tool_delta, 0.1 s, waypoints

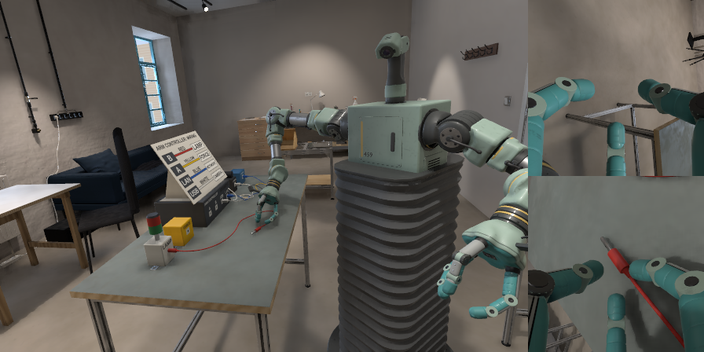R -56 505 1161, -38 62 -69, 30 78 54, 30, tips 0 -21 147, 19 11 147, -22 13 147. L 297 357 431, -72 62 -31, -57 -79 -25, 46, tips 0 31 147, 26 -15 146, -27 -15 146. Base. Camera 546, -2 27 96, 100 9 0

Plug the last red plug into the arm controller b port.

R502509519499504503495t500501500i499499500m504498500 L500500500499501501500t500500500i500501500m500500500 B500500500
